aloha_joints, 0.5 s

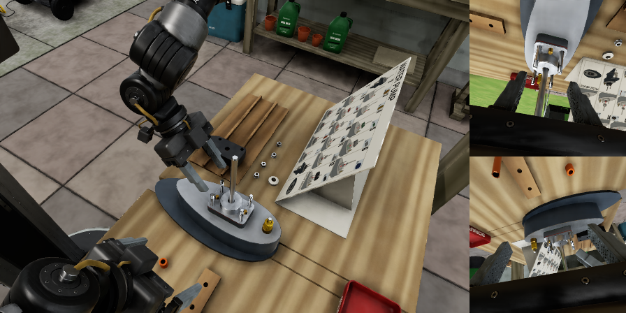R joints 76 26 -102 111 -40 -21 88, 468 -9 992, 17 56 -81, -96 29 0, 110. L joints 83 32 -123 130 -54 -65 166, 460 198 972, 61 -11 -78, 17 99 0, 59. Torso joints 880. Base. Camera 602 -128 1468, -18 61 -77, 94 34 5
[1.448, 0.560, -2.144, 2.269, -0.944, -1.140, 2.891, 0.54, 1.330, 0.457, -1.776, 1.946, -0.690, -0.371, 1.543, 1.00, 0.880, 0.000, 0.000, 0.000]

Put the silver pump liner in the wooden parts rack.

[1.395, 0.587, -2.088, 2.149, -0.780, -1.084, 2.647, 0.51, 1.331, 0.458, -1.775, 1.947, -0.690, -0.371, 1.543, 1.00, 0.879, 0.000, 0.000, 0.000]
